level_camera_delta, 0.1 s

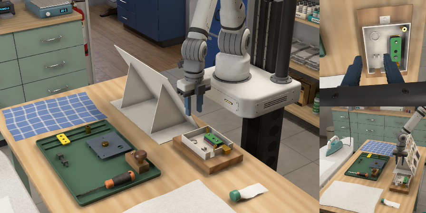R 103 757 1373, 1 100 -1, 85 0 53, 36. Base. Camera 933, -1 47 88, 100 2 0

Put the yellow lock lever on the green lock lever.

R428494495500500500507 B500500500
